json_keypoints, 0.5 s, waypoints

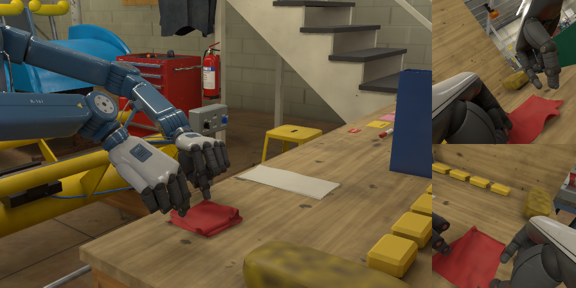R 681 -411 914, 24 25 -94, 72 -69 0, 19, tips 21 38 176, 22 95 178, 9 62 106, -14 57 94, -30 56 85. L 771 -307 903, 23 -54 -81, -32 74 -59, 0, tips 30 -63 114, 24 -68 177, 9 -62 106, -14 -57 94, -32 -55 85. Camera 681 -1382 1345, 10 96 -28, 99 -11 -1
{"right": {"points": [652.5, -441.5, 1026.8, 667.3, -397.7, 914.3, 695.5, -425.0, 914.2], "thumb": [21.5, 37.7, 176.4], "index": [21.9, 94.5, 177.6], "middle": [8.6, 62.0, 105.8], "ring": [-14.1, 57.1, 94.0], "little": [-30.3, 55.6, 85.1]}, "left": {"points": [744.3, -241.5, 999.9, 768.2, -299.5, 897.1, 774.7, -314.3, 908.9], "thumb": [29.6, -62.6, 113.9], "index": [24.3, -68.4, 177.0], "middle": [8.8, -61.6, 105.6], "ring": [-14.5, -57.0, 93.9], "little": [-31.5, -54.7, 84.9]}}

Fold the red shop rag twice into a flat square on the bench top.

{"right": {"points": [652.9, -440.4, 1023.4, 667.4, -396.3, 910.9, 696.1, -424.0, 910.8], "thumb": [21.5, 37.6, 176.4], "index": [23.2, 95.6, 177.6], "middle": [8.4, 61.8, 105.7], "ring": [-14.2, 56.5, 93.5], "little": [-30.0, 55.4, 85.4]}, "left": {"points": [744.5, -241.4, 999.8, 768.3, -299.5, 897.0, 774.8, -314.2, 908.8], "thumb": [29.6, -62.7, 113.6], "index": [24.2, -68.2, 177.1], "ring": [-14.5, -57.1, 93.8], "little": [-31.4, -54.7, 84.8]}}
